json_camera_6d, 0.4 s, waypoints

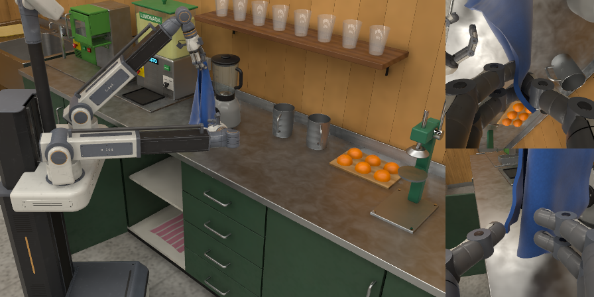R -76 -109 2212, -47 -28 84, 88 -24 42, 26, tips 0 -22 145, 12 21 147, -12 21 147. L -90 -370 2186, 32 80 51, 33 -60 73, 0, tips 0 7 146, 12 -5 148, -12 -2 147. Camera 2073, 1 -87 -49
{"right": {"position": [-0.076, -0.109, 2.212], "rotation": [-0.079, -0.930, -0.359, 0.878, -0.235, 0.416], "gripper": 0.026, "thumb": [0.000, -0.022, 0.145], "index": [0.012, 0.021, 0.147], "middle": [-0.012, 0.021, 0.147]}, "left": {"position": [-0.090, -0.370, 2.186], "rotation": [-0.890, 0.065, 0.451, 0.327, -0.599, 0.731], "gripper": 0.000, "thumb": [0.000, 0.007, 0.146], "index": [0.012, -0.005, 0.148], "middle": [-0.012, -0.002, 0.147]}}

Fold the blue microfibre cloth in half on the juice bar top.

{"right": {"position": [-0.097, -0.120, 2.243], "rotation": [-0.079, -0.930, -0.359, 0.879, -0.235, 0.416], "gripper": 0.026, "thumb": [0.000, -0.022, 0.145], "index": [0.012, 0.021, 0.147], "middle": [-0.012, 0.021, 0.147]}, "left": {"position": [-0.090, -0.370, 2.186], "rotation": [-0.891, 0.065, 0.450, 0.326, -0.598, 0.732], "gripper": 0.000, "thumb": [0.000, -0.017, 0.132], "index": [0.012, 0.016, 0.137], "middle": [-0.012, 0.016, 0.137]}}
